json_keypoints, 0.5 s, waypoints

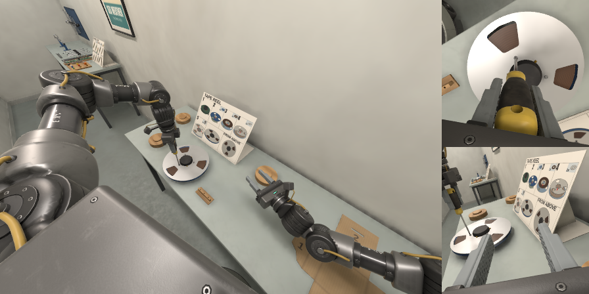R 497 97 211, 50 86 -9, 87 -50 0, 55. L 471 513 185, 0 0 -100, 82 57 0, 33. Base. Head 30 46. Camera 119 40 750, 60 35 -72, 50 -87 0
{"right": {"points": [437.0, -6.8, 221.5, 464.7, 115.3, 211.1, 529.2, 77.9, 211.1]}, "left": {"points": [470.9, 513.0, 305.4, 493.0, 527.6, 185.4, 449.5, 497.6, 185.4]}, "base": [0.0, 0.0, 0.000], "head": [0.522, 0.804]}

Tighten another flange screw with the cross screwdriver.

{"right": {"points": [437.3, -6.5, 221.3, 465.2, 115.6, 210.9, 529.7, 78.0, 210.8]}, "left": {"points": [469.1, 512.9, 303.1, 478.3, 507.8, 183.2, 460.1, 517.2, 183.1]}}
